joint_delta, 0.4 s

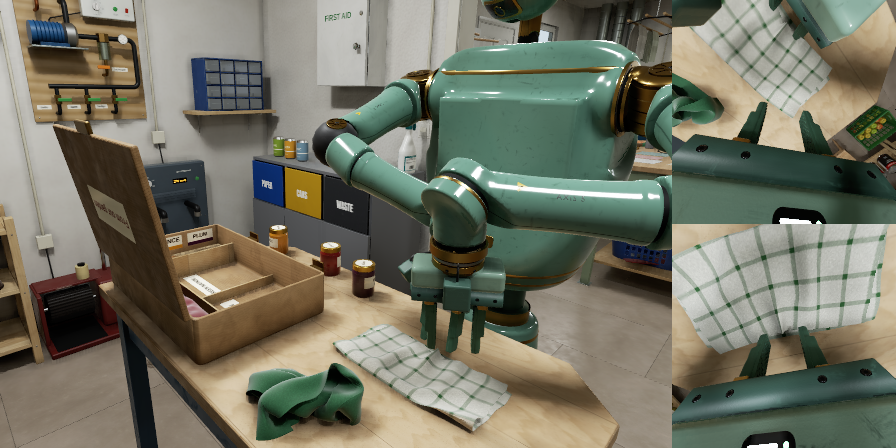R joints 80 1 -109 93 94 -87 124, 358 57 37, 7 0 -100, -1 -100 0, 41. L joints 72 31 -78 93 116 -114 -50, 456 139 113, -13 -3 -99, -54 84 5, 46. Torso joints 389. Base. Camera 928 405 438, -65 -70 -30, -73 68 1

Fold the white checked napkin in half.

R500500500500500500500500 L496423506416499477380500 B500500500
